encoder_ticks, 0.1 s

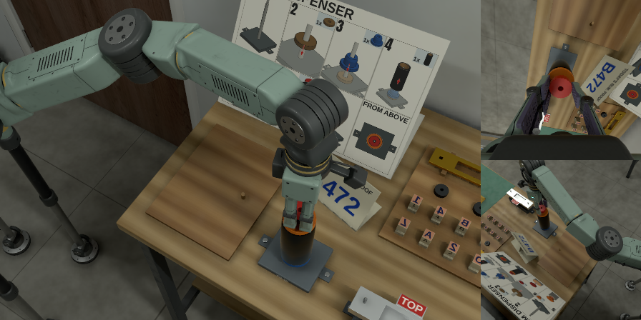R joints -18 114 90 51 71 104 -29, 852 -100 198, 0 0 -100, 10 99 0, 38. Torso joints 582. Camera 871 -544 1005, -14 54 -83, 98 19 -4
1838,3340,3074,2632,2859,3236,1714,38,582

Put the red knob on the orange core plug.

1838,3333,3062,2635,2871,3239,1884,30,582
